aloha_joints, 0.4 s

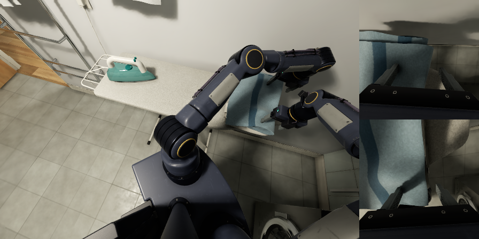R joints -32 61 -1 71 -9 56 -5, 507 108 974, -4 17 -99, 66 -73 -15, 78. L joints 11 70 40 40 -72 84 59, 687 256 976, 7 22 -97, 66 -74 -12, 94. Torso joints 588. Camera 2 56 1584, 20 39 -90, 89 -46 0
[0.191, 1.228, 0.702, 0.695, -1.252, 1.462, 1.036, 0.86, -0.553, 1.066, -0.016, 1.232, -0.150, 0.975, -0.089, 0.71, 0.588]

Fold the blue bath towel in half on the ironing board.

[0.200, 1.227, 0.707, 0.688, -1.250, 1.440, 1.012, 0.65, -0.589, 1.062, -0.040, 1.252, -0.161, 0.951, -0.036, 0.56, 0.588]
